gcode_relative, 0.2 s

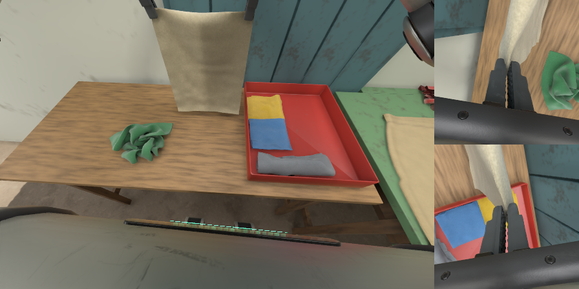R 559 -30 1148, 32 10 -94, 95 1 32, 5. L 553 203 1147, 32 -9 -94, -95 -5 -31, 5. Base. Head 5 58. Camera 109 6 1269, 53 5 -85, 9 -100 0

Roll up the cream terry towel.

T1 G91 G1 X24.2 Y0.3 Z18.1 A-0.4 B-4.1 C-0.4 S5.9
T2 G91 G1 X24.2 Y0.3 Z18.6 A0.2 B-4.0 C-0.1 S5.7
